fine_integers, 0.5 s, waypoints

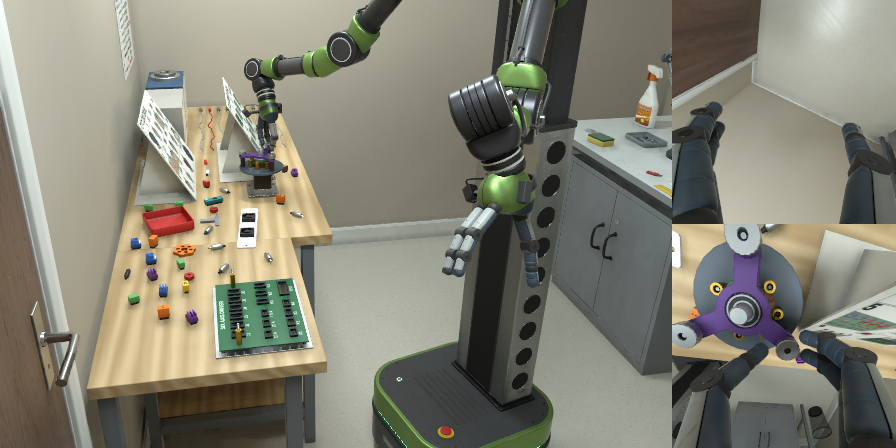R 395 -631 950, -1 -7 -100, 3 -100 7, 34, tips 0 -26 145, 12 25 147, -12 25 146. L 532 685 1182, 33 34 -88, -94 6 -33, 126, tips 0 75 145, 12 -74 147, -12 -74 147. Base. Camera 1102 1327 1654, -40 -81 -43, -90 44 1
39496,-63067,95010,30670,422,-97,3394,0,-2592,14550,1151,2504,14684,-1152,2520,14646,53175,68472,118162,-18658,18694,117,12610,0,7519,14543,1152,-7410,14652,-1151,-7410,14652,0,0,0

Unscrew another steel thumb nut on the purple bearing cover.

39631,-63051,95004,28160,-12401,-510,3384,0,-2543,14512,1152,2573,14614,-1152,2493,14716,53088,68582,118146,-18664,18697,107,12610,0,7519,14543,1152,-7410,14652,-1152,-7410,14652,-4,-3,-3
